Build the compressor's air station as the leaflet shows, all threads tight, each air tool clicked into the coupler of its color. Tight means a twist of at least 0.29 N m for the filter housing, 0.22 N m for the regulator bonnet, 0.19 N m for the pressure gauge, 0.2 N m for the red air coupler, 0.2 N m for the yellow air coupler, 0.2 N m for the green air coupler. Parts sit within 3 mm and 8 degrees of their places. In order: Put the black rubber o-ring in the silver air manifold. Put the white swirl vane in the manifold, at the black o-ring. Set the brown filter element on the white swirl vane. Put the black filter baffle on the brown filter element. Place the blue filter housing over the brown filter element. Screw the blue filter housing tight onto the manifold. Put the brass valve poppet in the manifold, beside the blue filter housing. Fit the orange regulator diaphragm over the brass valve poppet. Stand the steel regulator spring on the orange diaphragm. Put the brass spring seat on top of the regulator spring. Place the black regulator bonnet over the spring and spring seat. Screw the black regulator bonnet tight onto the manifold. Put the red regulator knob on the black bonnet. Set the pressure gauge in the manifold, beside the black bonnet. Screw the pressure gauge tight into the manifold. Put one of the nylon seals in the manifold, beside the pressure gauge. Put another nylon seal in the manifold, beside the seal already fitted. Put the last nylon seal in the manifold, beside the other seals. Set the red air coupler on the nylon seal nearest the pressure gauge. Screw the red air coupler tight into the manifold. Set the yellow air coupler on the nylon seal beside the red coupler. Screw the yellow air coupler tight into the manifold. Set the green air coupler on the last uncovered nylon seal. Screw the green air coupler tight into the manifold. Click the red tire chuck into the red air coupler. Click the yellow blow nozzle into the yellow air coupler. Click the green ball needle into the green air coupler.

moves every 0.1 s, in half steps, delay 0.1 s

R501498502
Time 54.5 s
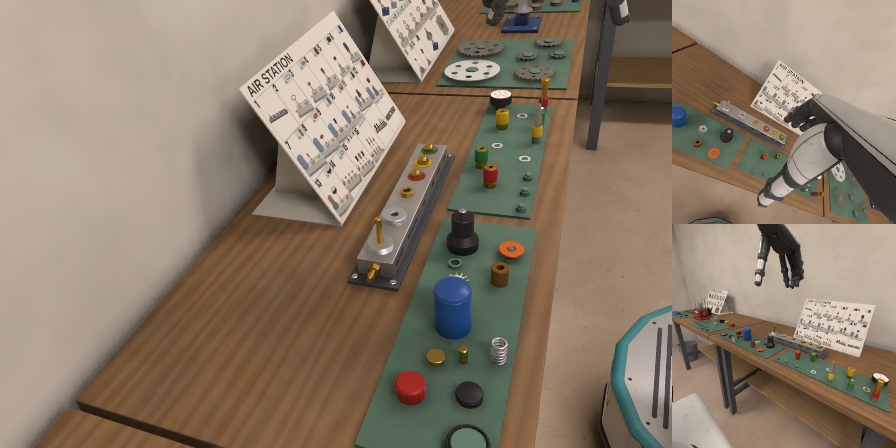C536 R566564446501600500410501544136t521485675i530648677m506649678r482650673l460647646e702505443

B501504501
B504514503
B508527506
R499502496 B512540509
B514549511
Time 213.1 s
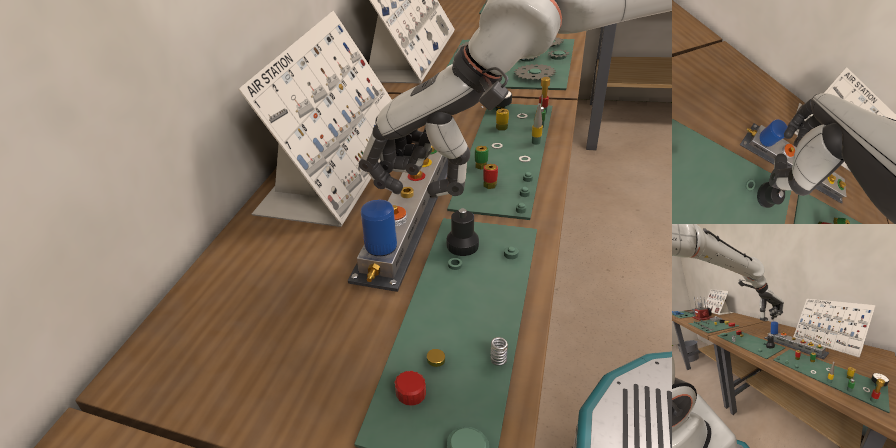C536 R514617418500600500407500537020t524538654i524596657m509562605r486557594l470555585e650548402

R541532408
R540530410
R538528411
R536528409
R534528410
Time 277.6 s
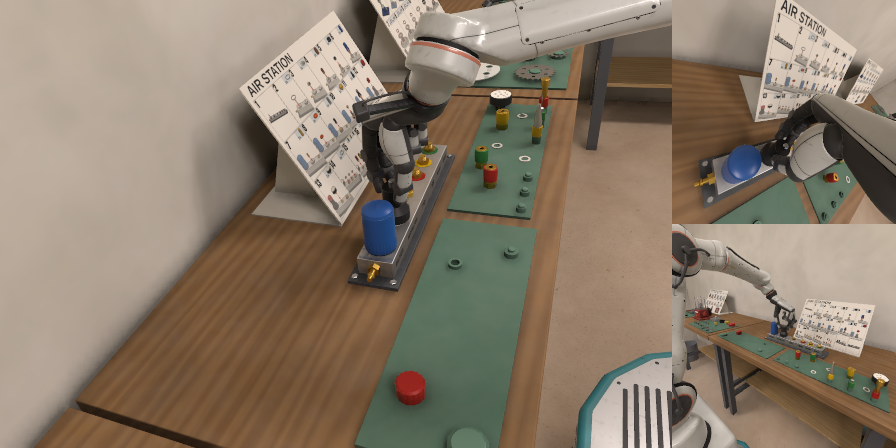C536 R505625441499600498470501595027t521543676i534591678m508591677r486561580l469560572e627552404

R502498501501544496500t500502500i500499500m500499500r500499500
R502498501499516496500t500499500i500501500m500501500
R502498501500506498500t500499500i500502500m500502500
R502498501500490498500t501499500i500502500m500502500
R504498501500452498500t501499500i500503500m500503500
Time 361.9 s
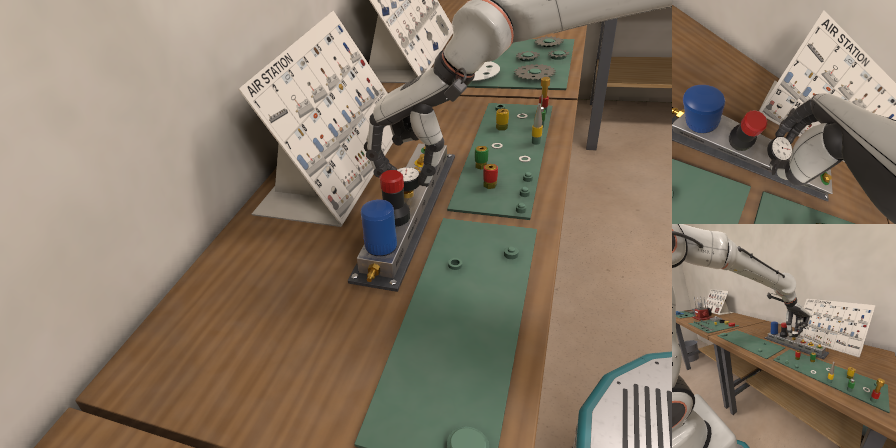C536 R512630459501600499413501549042t521535676i535598678m509598678r486559581l469558573e638550408

R501498498501556498500t502513497m500494498r500502499
R501498498501556498500
R501498498501568498500
R501498498501584498500
R501498498501572498500t501507499i499495499m500497499
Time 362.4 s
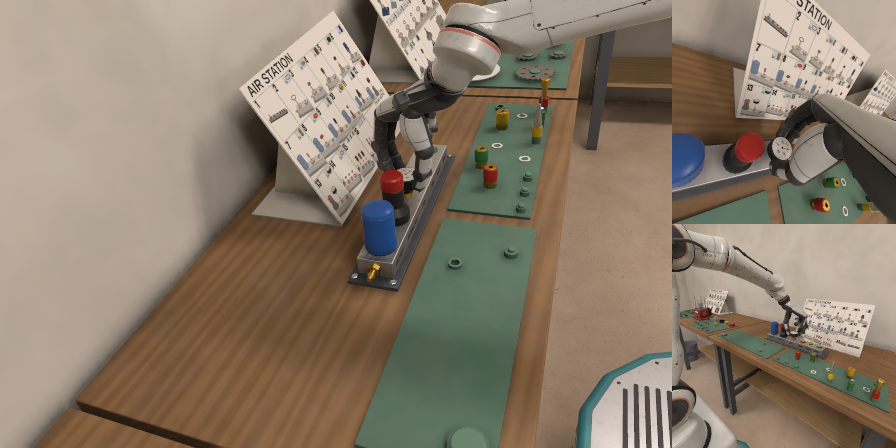C536 R512630459500600498452501588042t521535676i534598678m509598678r486561580l469559572e633551407

R501498498501540498500t499500500i500499500m500499500
R502498500500514498500t500499500i500501500m500501500
R502498500500504498500t500498500i500502500m500501500
R502498500500502498500t500498500i500502500m500502500
Rt500497500i500502500m500503500
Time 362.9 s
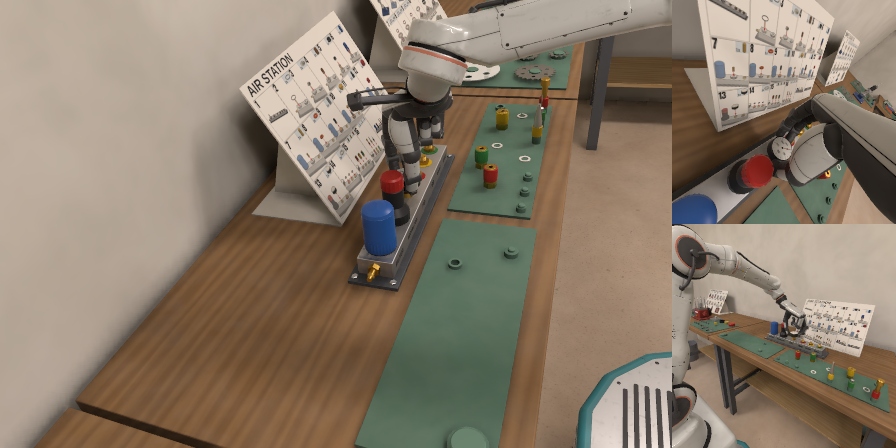C536 R512630459500600499486501599046t521533677i534600679m509600678r486561580l469559572e624553407

Rt500497500i500503500m500504500
Rm500502500
Ri499502500r500499502l501497503
Rr500497509l500498504
Rr500499507l501497508
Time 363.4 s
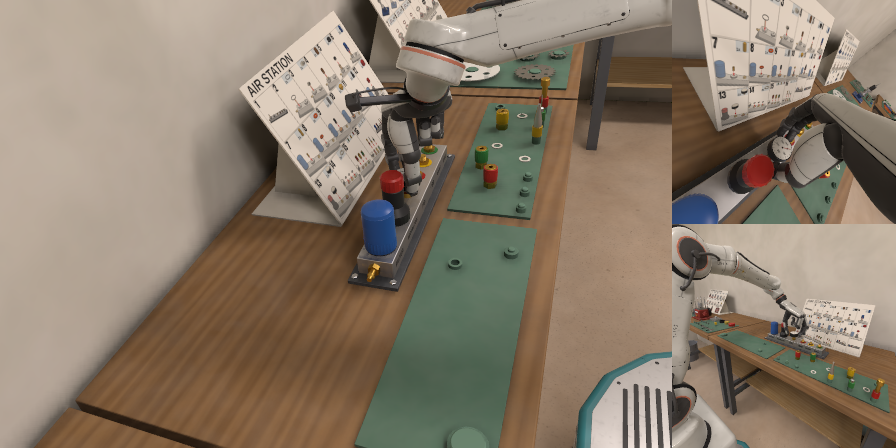C536 R512630459500600499486501599053t521530676i534604679m509604678r486560580l469559573e623553407

R502500501r500499504l501500505
Rr500500503l501500503
Ri500500499l500500502
Rr500500503l500500502
Rr500500503l500500502
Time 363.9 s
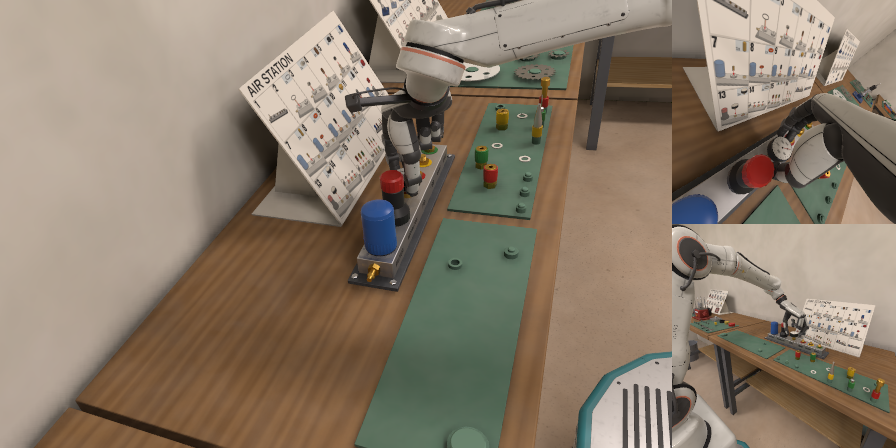C536 R512631459500600499486501599053t521530676i533604678m509604678r486558589l469556580e623553407

R502498500500494500500r500500503l501500502
R502498501500460500500
R502498501500426500500r500499502l501499502
R504496501500420502500
R504496499499432502500
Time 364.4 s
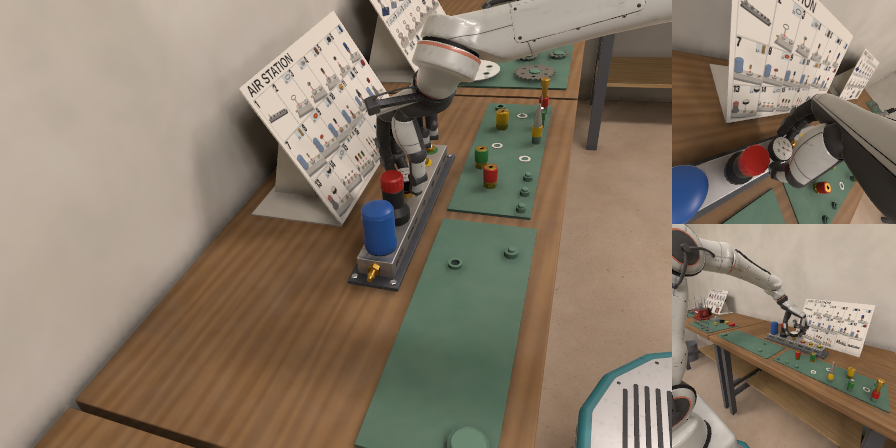C536 R512631459502600499458502591053t521530676i533604678m509604678r486558593l470556584e630551407

R504496501499438502500
R502496501499442504500
R502498501499446504500
R503498503499448502500
R503496503499452502500
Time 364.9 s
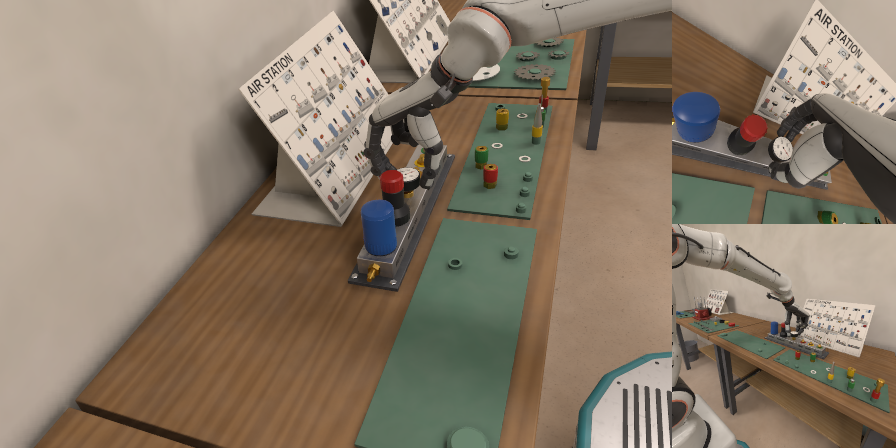C536 R512631459502600500415502552053t521530676i533604678m509604678r486557594l470555584e638550408

R502496501499450502500
R502498501499450502500
R502500501498448500500
R500498502496448501500
R500498502496446501500
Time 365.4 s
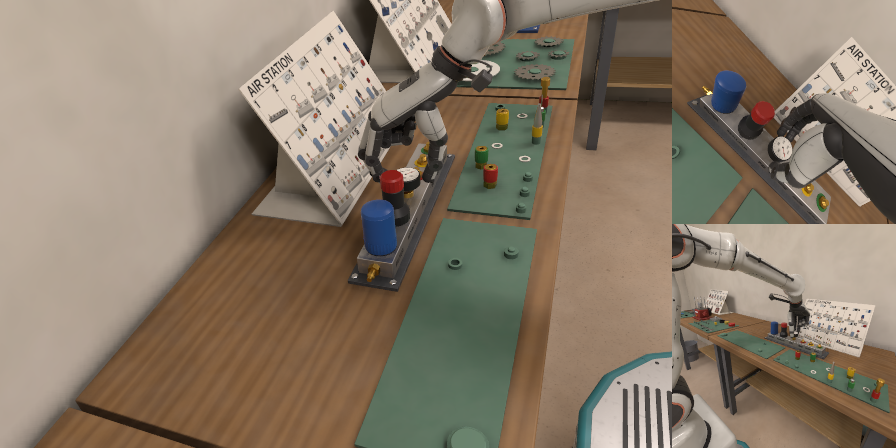C536 R512631459502600501400502507053t521530676i533604678m509604678r486557594l470555584e635551411

R500498502498438500500
R502500500498430500500
R502500501496436501500t501504500i500497500m500496500
R500498502496462501500t501505500i500496500m500495500
R500498500498486499500m500495500
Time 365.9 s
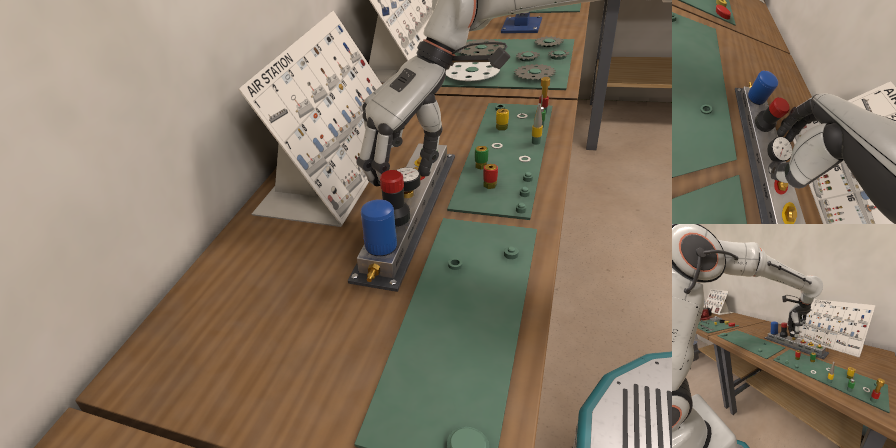C536 R513630459500600502413501451051t521530676i533603678m509603678r486557594l470555584e624555421

R502498500498494499500t500499500i500496500m500495500
R502500500498506499500i500496500m500499500
R504498499500534500500t500501500i500501501m500499500
R504498499500560500500t501512498i499497499m500494498r500500498l500500498
R504498499500570500500t502522495i499491498m499489496r500500496l501500496
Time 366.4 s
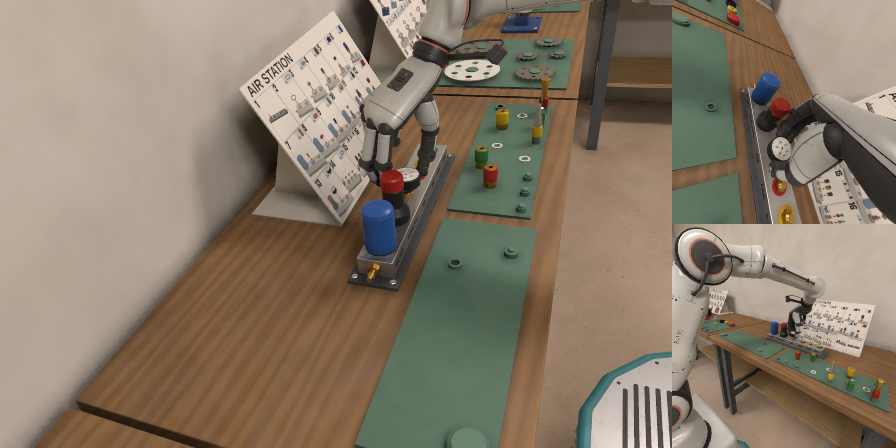C536 R512631459501600500411501454046t521532677i534599678m509599678r486557594l470555584e624555421

R502498500502564501500t502525494i499488497m499486495r500500496
R501498498502558501500t502522495i499490498m499487496r500500496l501501496
R501498498502554501500i499490498r500500496l501501496
R501498498502554501500t502521495r500500496
R502498500502552501500t502520495i499491498m500489496r500501496l500501497
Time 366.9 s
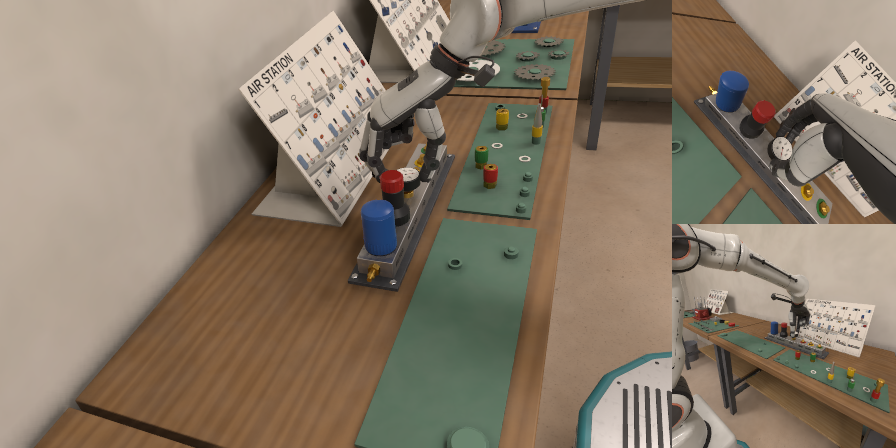C536 R512631459502600499401502511041t521535676i534598678m509598678r486557588l470556579e635551412

R501498498502550500500t502518496i499492498m500489497r500501496l500501497
R501498498502550500500r499501496l500501497
R501498498502550500500t502516496i499493498m500490497r499501497l500501497
R501498498502552500500t502516497r499501497
R501498498502556500500r500502498l500501498
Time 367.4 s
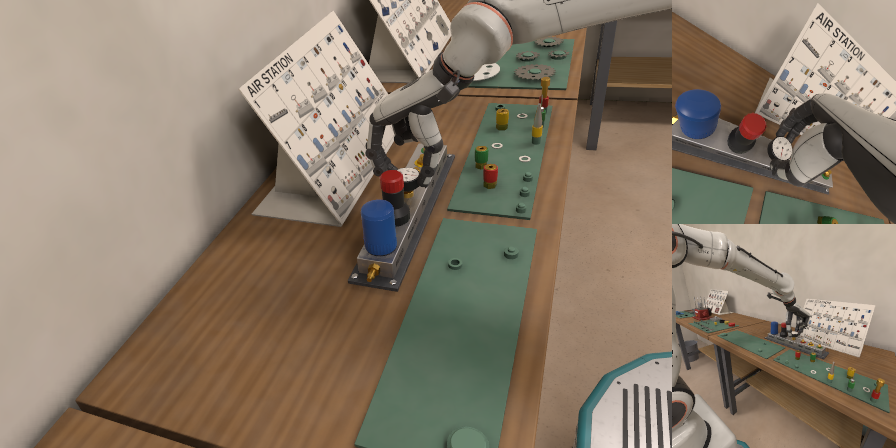C536 R512631459501600498417502556041t520535676i534598678m509598678r486558582l470558574e638550408

R501498498502558500500
R500498500501566498500
R500498500501582498500t502515497r499502499l500501500
R500498500501576498500t501509498i499496499m500494498r500501500
R500498498501546498500t500502500i500499500m500499500r500499500l500499500
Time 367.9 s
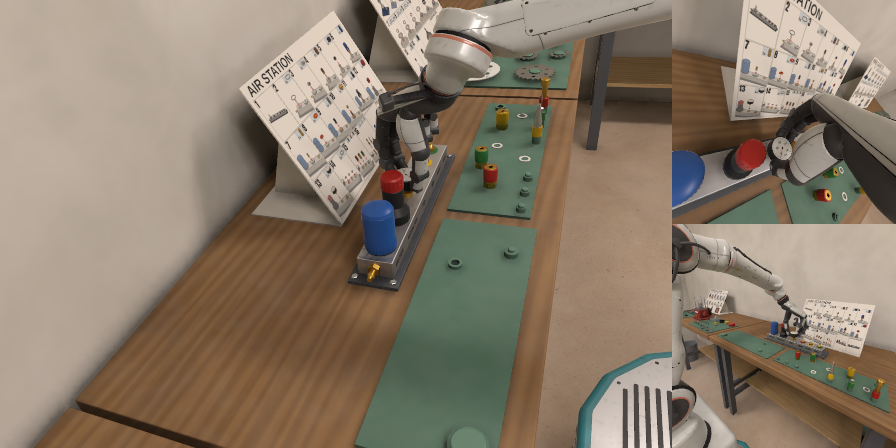C536 R512630459499600498465502593042t521535676i534598677m509598678r486560580l469559572e630551407

R500498500501518498500t500499500i500501500m500501500l500499500
R502498500501506498500i500502500m500502500
R502500500501488498500t501499500i500503500m500502500
R502500500500452500500t501498500i500503500m500502500l501500500
R504498501500424500500t500496500i500503500m500503500
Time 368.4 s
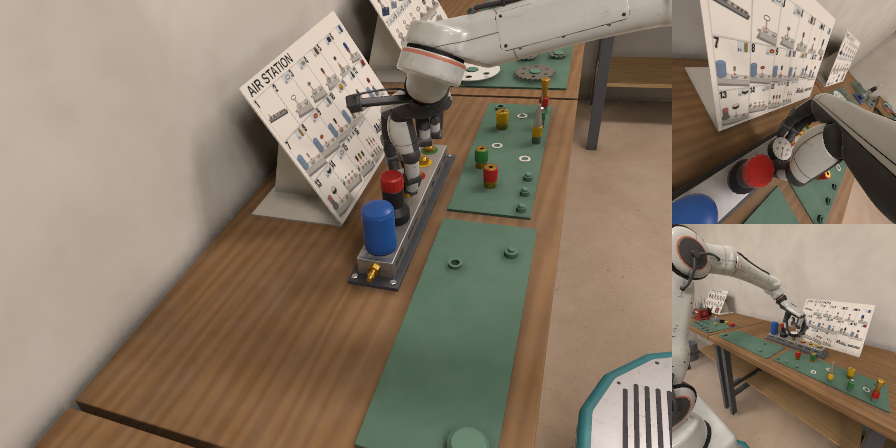C536 R512631459500600499482501598046t520533677i534600678m509601678r486559580l468559572e624553407

R506496501499422502500i500501500
R504496501499434502500t500498500m500502500r500499505l500499502
R502496501499438502500l501498507
R502496501499442502500t501500500i500501500r500499510l501498505
R504498501499446504500l501498508
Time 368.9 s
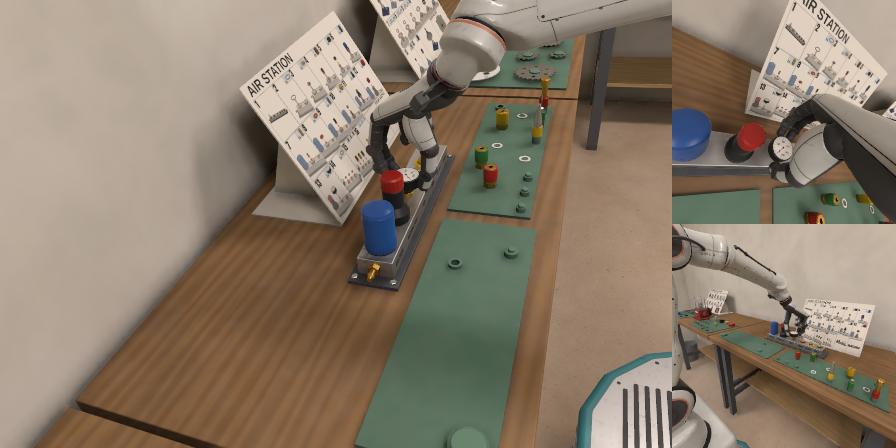C536 R512631459503600499426502567052t520529677i534603678m509604678r486558584l469557575e636550407

R502498501499450504500r500499506
R502496501499450502500r500500503l501500505
R503496503499450502500m500500499r500500503
R501498504499450502500
R500500502498448500500l500500501
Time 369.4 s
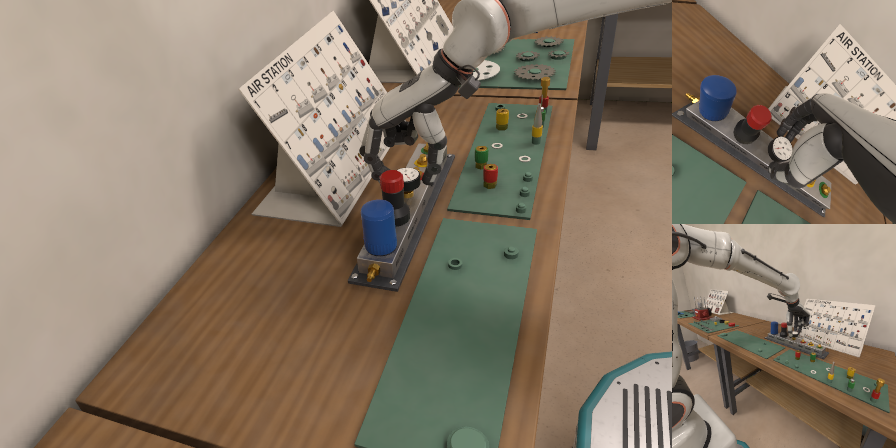C536 R512631459502600501403502524053t521529677i534604678m509604678r486557593l470556584e637550410

R500498500496446501500
R502498501496444501500
R502498501498438500500
R502498501498434500500
R500498502496440501500t500504500i500497500m500496500
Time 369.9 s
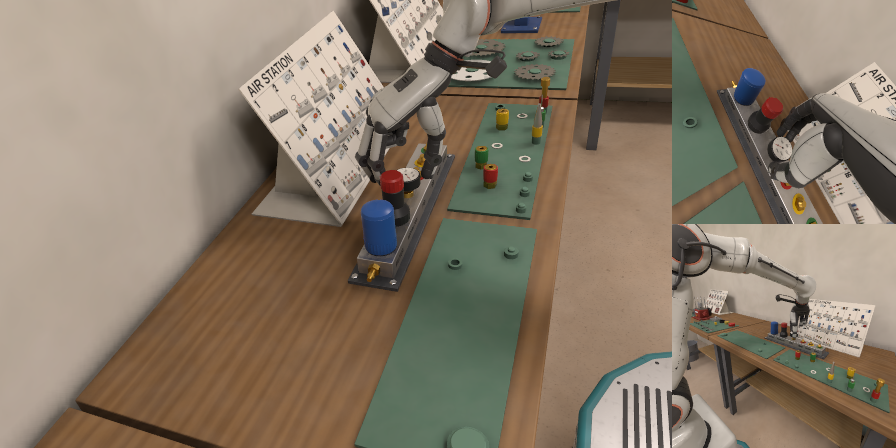C536 R512631459501600502404502472053t521529677i534604678m509604678r486557594l470556585e629553417

R500500502496466499500t500505500i500496500
R502500500498488499500t500505500m500496500
R502498500498496499500t500504500i500496500m500496500
R502498500498508500500t500499500i500496500m500496500
R502498500500536500500t500502499i499500500m500499500
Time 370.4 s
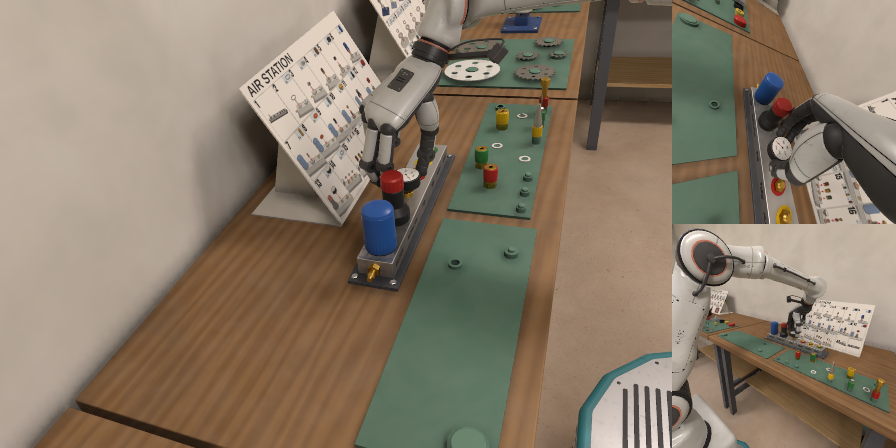C536 R512631459501600501416501446045t521534677i534600678m509600678r486557594l470556585e622556423

R504498499500562500500t501513497i499496499m499496498r500500497l500500498
R504498499500568502500t502523495i499492498m499491497r500500496l501500496
R501498498502562501500t503525494i499489498m499489496r500500496l501501496
R501498498502558501500t503524494i498488497m500488496r500500496l501501496
R501498498502554501500r500500496l501501496
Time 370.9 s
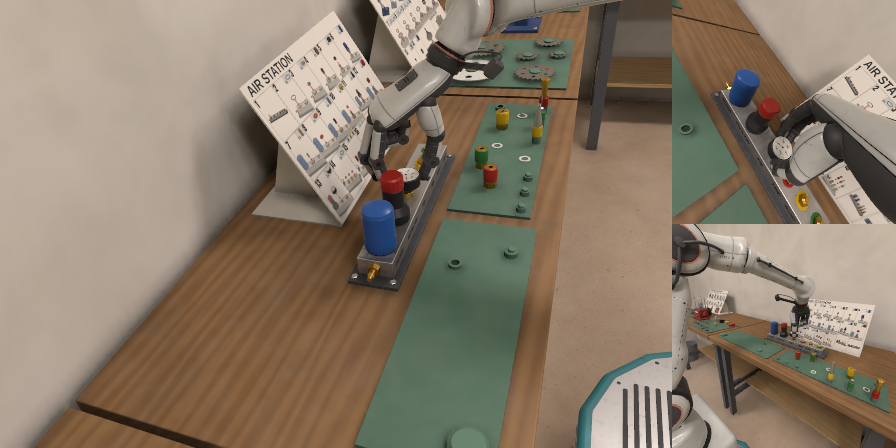C536 R512631459502600499400502491041t521536676i534598678m508598677r486557590l470556581e632552414

R501498498502554501500t502522495i499490498m500489497r500500496
R501498498502550500500t502521495m500490497r499501496l500501497
R501498498502550500500r499501496l500501497
R501498498502550500500t503519495i498491498r500501496l500501497
R500498498502550500500t503518496m500491497r500501497l500501497
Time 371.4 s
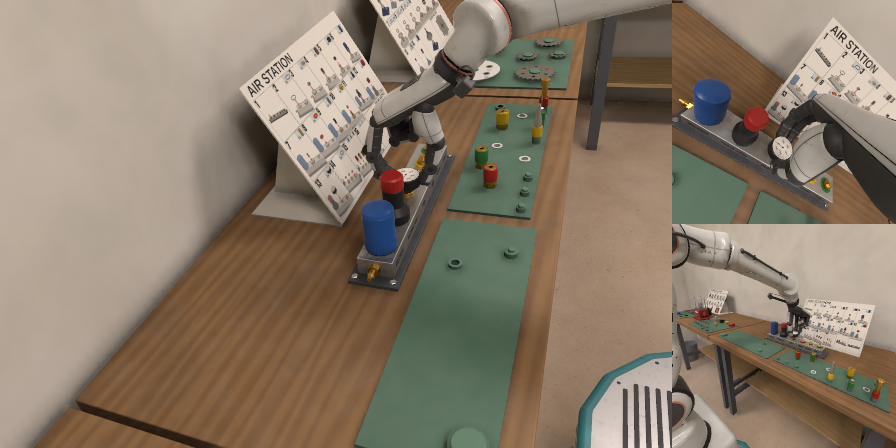C536 R512631459501600498408502540041t521536676i534598678m509599678r486558584l470558576e638550409

R500498498502554500500t503517496i499492498r500502498
R500498498502556500500r499502498
R500498500504556499500
R500498500503568497500r499502499
R500498500501582498500
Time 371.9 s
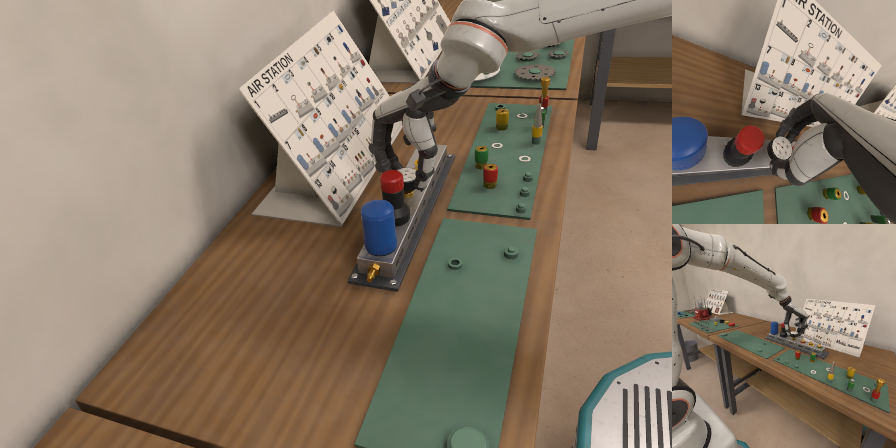C536 R512631459500600498439501580041t521536676i534599678m509598677r486560580l469559573e635550407

R498498499502576500500t501509498i499495499m500495499r500501499
R498498499501542498500t500501500i500499500m500499500r500499500
R500498500501514498500t500499500i500501500m500501500
R500498500500506498500t501499500i500502500m500502500
R502498500500486498500t501499500i500503500m500502500
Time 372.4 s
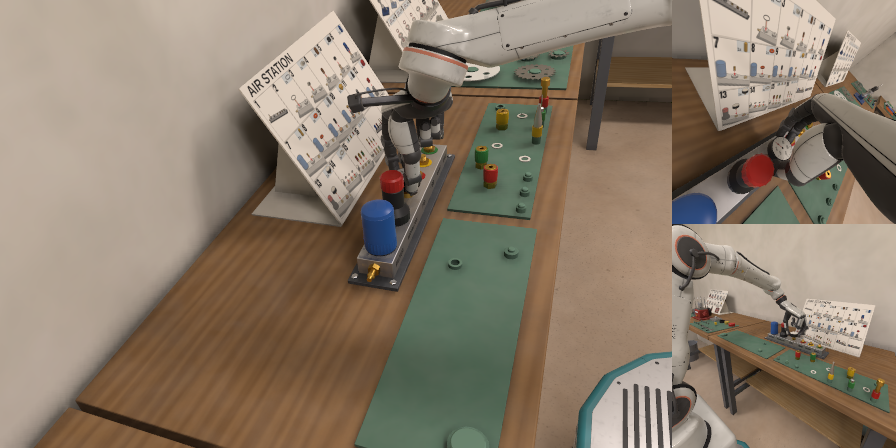C536 R512631459500600499485501599044t520534676i534599678m509599678r486560580l469559573e624553407

R502500501500448498500t501498500i500503500m500502500
R504498501500422500500t500497500i500502500m500503500
R504496501500424502500
R504496501499434504500t500498500m500501500r500499502l500499502
R504496501499440504500r500499505l501496504
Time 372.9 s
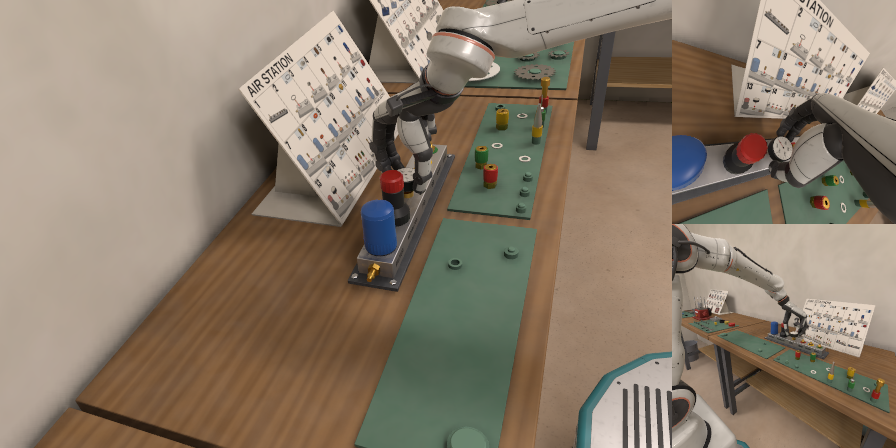C536 R512631459502600499442502582051t521531676i534603678m509604678r486560580l469559573e633551407

R503496503499442502500t500499500r500499505l501498507
R502496501499448502500i499501500r500499509l501499505
R502498501499450502500r500499507l500500503
R502498501499450502500r500499506l500500502
R503498503499450502500r500500503l500500502
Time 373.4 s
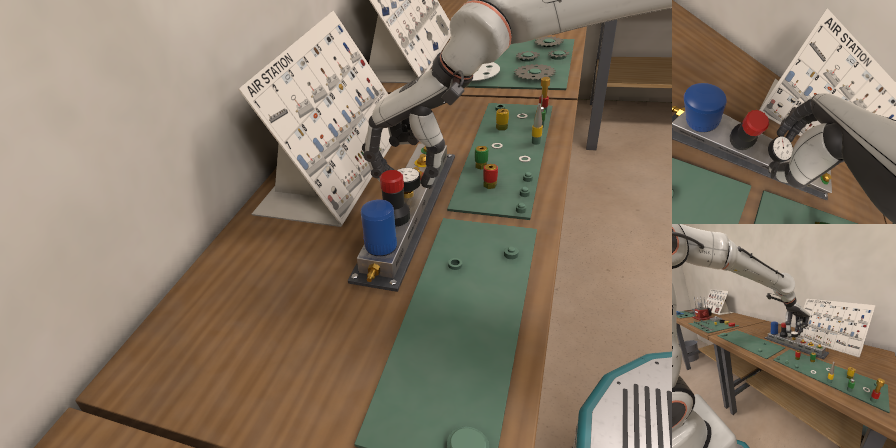C536 R512631459503600500409502541052t521530676i533603678m509604678r486557590l469556580e638550408

R503498503499450502500r500500502l501500502
R502498501499448502500l501500502
R500496500497448503500l501500502
R500498502496444501500l500500502
R500500502498436500500
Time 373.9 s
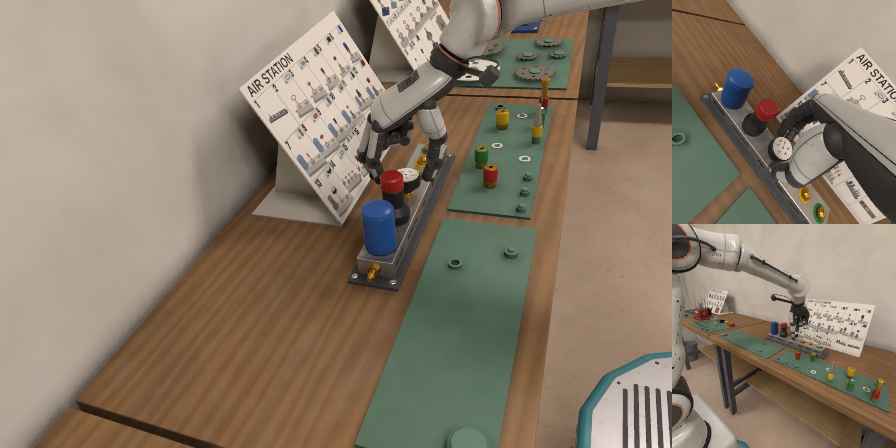C536 R512631459501600501400501494052t521530676i533604678m509604678r486557594l470556583e633551413

R502500501498430500500
R502498501498444499500t500505500i500496500m500495500
R502498501498470499500
R502498500496490499500i500496500m500495500
R502498500498496499500t500499500i500496500m500499500
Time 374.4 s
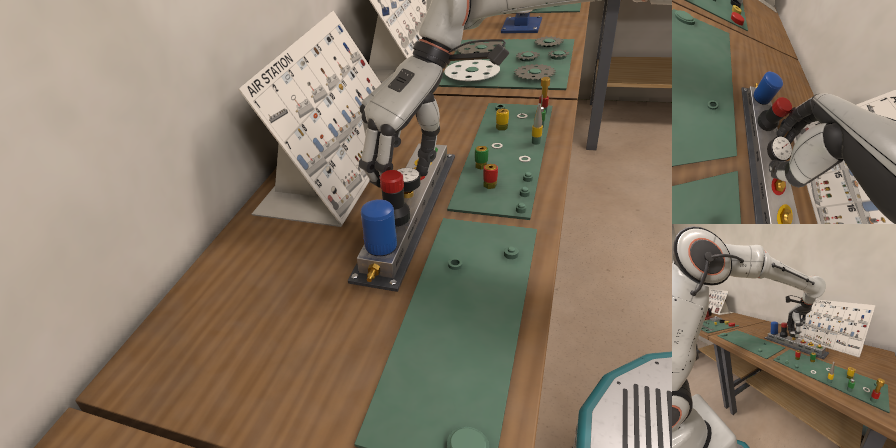C536 R513631459501600502416502446046t521533676i533601678m509600678r486557594l469556584e623556422

Rt500499500i500501500
R502500500500498500500t501510498i500497499m500495498r500500498l501500499
Rt502520496i499492498m499490497r500500496l501501496
Rt502527493i499487497m499486495r500500496
Rt502525494r500500496l501501496
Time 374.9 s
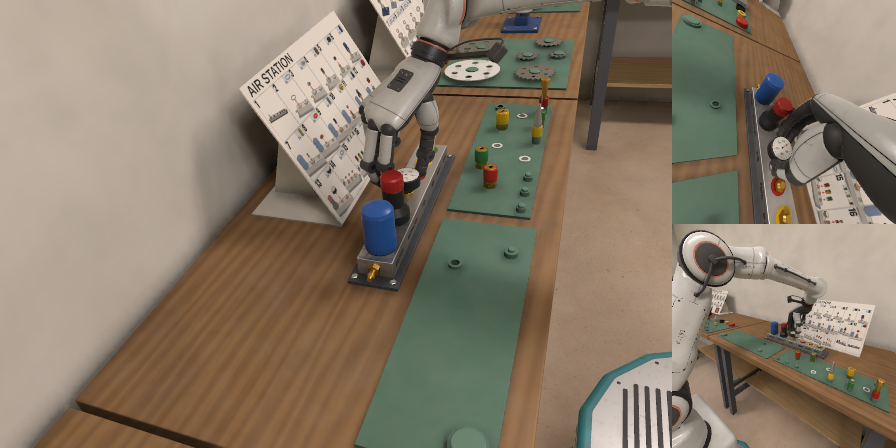C536 R513631459501600501417501445042t521535676i533599678m509599678r486557592l470556583e622557423

R502498500500516500500t502524494m500487496r500500496l501501497
R502498500500546500500t502523494i499489498r500501496l501501497
R501498498500566502500t502522495i499490498m500488497r500501496l500501497
R501498498502568501500t502521495m499489497r500501496l500501497
R501498498502560501500t502520495i499491498r500501496l500501497
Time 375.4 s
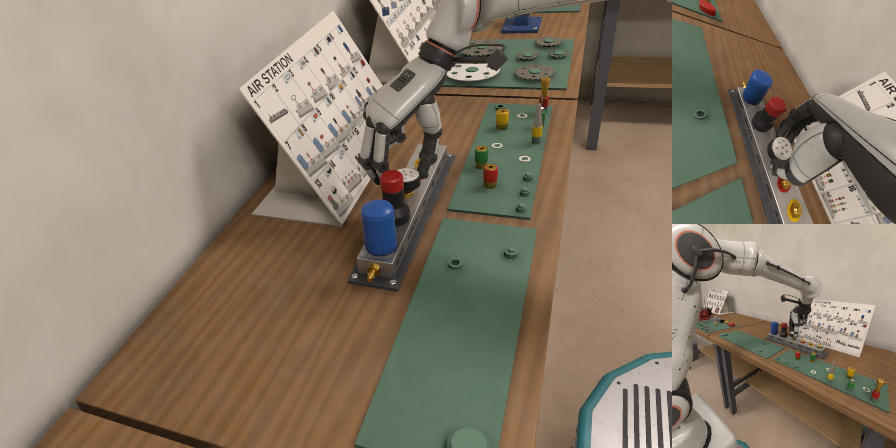C536 R512631459502600500404501471041t521536676i534598678m509598678r486558585l470558577e628553418

R503500497502556501500t502518496i499492499m500490497r499501496l500501497
R504500499502554501500t502517496i499493498m500491497r499501497
R501500498502552500500t501516496r499502498
R501500498502552500500t501515497m500492498l500500499
R501500498502550500500i499493499r500502499
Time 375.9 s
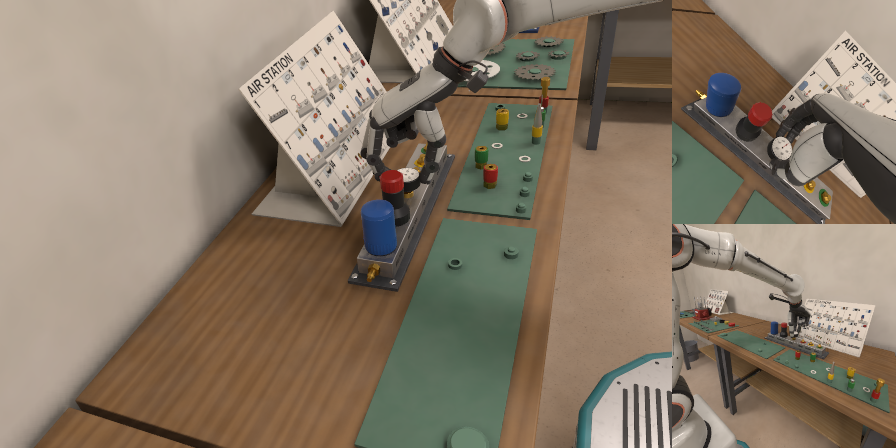C536 R512631459501600499403502524041t521535676i534598677m509598678r486559580l469559573e637550410

R501500498502550500500t502517496m500491497
R501500498502550500500
R501500498502554500500
R501500498502556500500t502516496
R500500498501558498500
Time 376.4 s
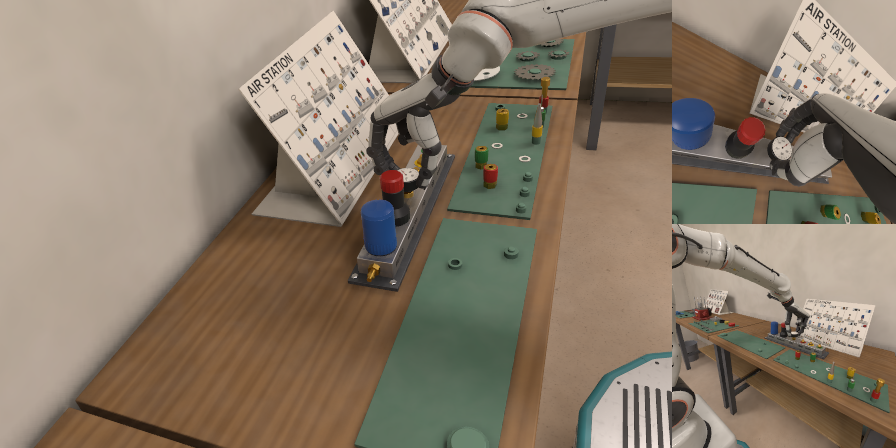C536 R512631459500600498425501566041t521535676i534598678m509598678r486561579l469559572e638550407

R500500498501570498500
R500500500501586498500t502515497m499492497
R500500500501570498500t501507499i499497499m500496499
R500500500501534498500t499500500i500501500m500501500
R500500500500510498500t500499500
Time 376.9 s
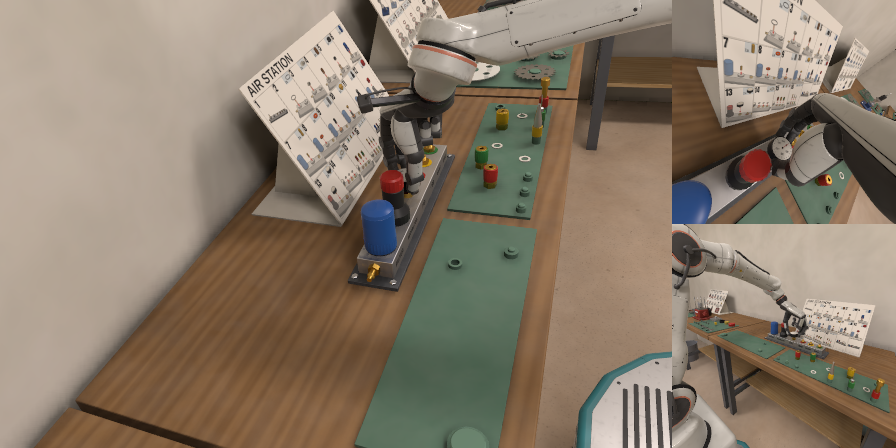C536 R512631459499600499481501598042t521535676i534598678m509598678r486561579l469559572e626553407

R502500500500504498500t501499500i500502500m500502500
R502500500500478498500t501498500i500502500m500502500
R502498500500438498500t501497500i500504500m500503500
R504496501500418500500i500503500m500503500
R506496501500424502500r500500501l500500501
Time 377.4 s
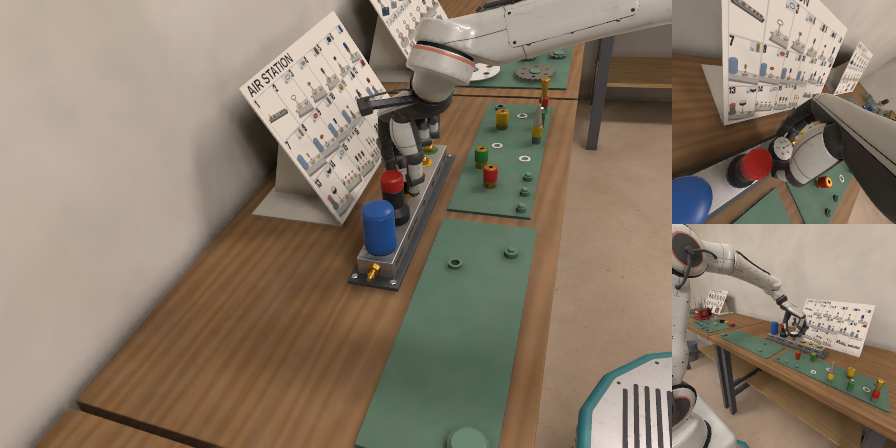C536 R512631459502600499465502594048t521532676i534602678m509602678r486561579l469559572e628552407

R504496501499434504500t500499500r500499502l500499502
R502496501499440504500t500499500r500497509l501497507
R503496503499446502500r500498506l501498505
R503496503499450502500l501498507
R503496503499450502500r500498505l501499506
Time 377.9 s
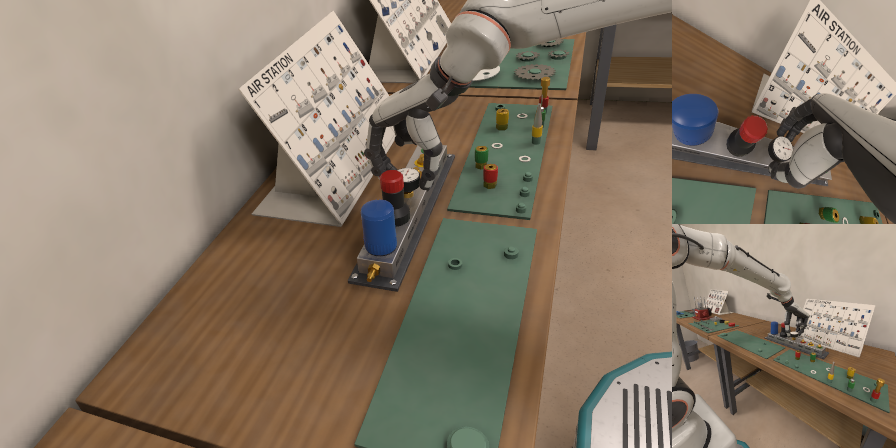C536 R512631459503600500417502556052t521530676i534603678m509604678r486558586l469557578e637550408

R502496501499450502500
R502498501499450502500r500498504
R502498501497448503500r500500503l501500501
R500498502497448503500r500501502
R500496502499448502500
